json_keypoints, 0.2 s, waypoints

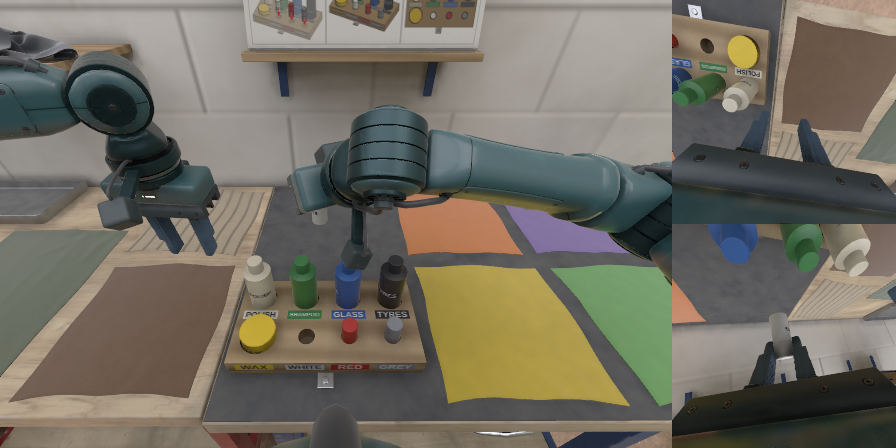R 474 26 1049, 70 32 -64, -42 91 0, 23. L 416 206 1005, 8 -1 -100, 9 100 0, 41. Base. Head 0 39. Camera 115 0 1286, 78 0 -63, 0 -100 0
{"right": {"points": [390.6, -13.1, 1126.2, 483.1, 6.5, 1049.3, 465.1, 45.2, 1049.3]}, "left": {"points": [405.8, 206.9, 1124.1, 418.3, 236.2, 1004.5, 413.1, 175.6, 1004.6]}, "base": [0.0, 0.0, 0.000], "head": [-0.001, 0.681]}

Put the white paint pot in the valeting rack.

{"right": {"points": [390.8, -13.2, 1126.2, 478.6, 16.6, 1049.3, 470.1, 34.8, 1049.3]}, "left": {"points": [405.7, 207.0, 1124.1, 418.2, 236.3, 1004.4, 413.1, 175.7, 1004.5]}, "base": [-10.0, 0.0, 0.000]}
